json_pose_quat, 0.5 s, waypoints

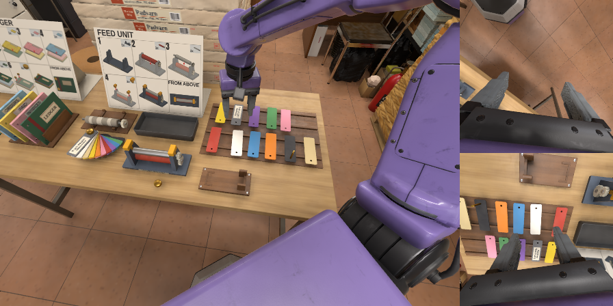R 477 -245 208, 0 0 -100, 33 94 0, 58. L 371 416 253, 0 0 -100, 0 100 0, 94. Base. Head -27 56. Camera 113 -32 617, 50 -25 -83, -45 -89 0
{"right": {"position": [0.477, -0.245, 0.208], "rotation": [0.001, -0.167, -0.986, 0.000], "gripper": 0.058}, "left": {"position": [0.371, 0.416, 0.253], "rotation": [0.000, 0.000, 1.000, 0.000], "gripper": 0.094}, "base": [0.000, 0.000, 0.000], "head": [-0.471, 0.979]}

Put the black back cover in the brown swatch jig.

{"right": {"position": [0.407, -0.395, 0.121], "rotation": [0.002, -0.281, -0.960, -0.001]}}
